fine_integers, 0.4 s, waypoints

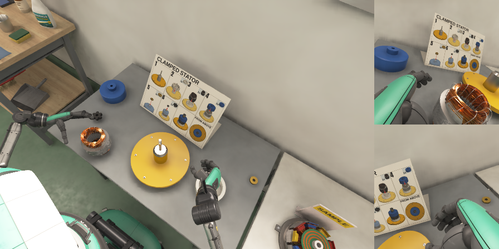R 482 -176 211, 28 70 -65, 87 -47 -13, 31, tips 15 24 124, 21 70 126, 4 70 126, -13 70 122, -27 73 109. L 365 359 91, 3 -86 -51, -100 0 -6, 96, tips 15 29 113, 21 -122 114, 4 -123 115, -13 -124 111, -29 -119 90. Base. Camera 202 -225 932, 48 21 -85, 54 -84 10
48239,-17649,21063,-21484,-11983,-8749,3086,1504,2412,12448,2077,7012,12554,420,6983,12557,-1270,7046,12160,-2736,7266,10900,36469,35852,9131,15766,-16293,9656,9600,1533,2881,11331,2077,-12242,11370,408,-12297,11466,-1254,-12361,11101,-2876,-11916,9024,0,0,0

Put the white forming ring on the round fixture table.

51275,-28836,9519,-23045,-10656,-8351,3099,1498,2423,12449,2074,7015,12570,419,6939,12509,-1272,7040,12163,-2730,7251,10899,36486,35857,9119,15769,-16294,9648,9600,1525,2894,11322,2055,-12229,11290,411,-12322,11423,-1247,-12333,11047,-2882,-11859,9058,2,16,-2
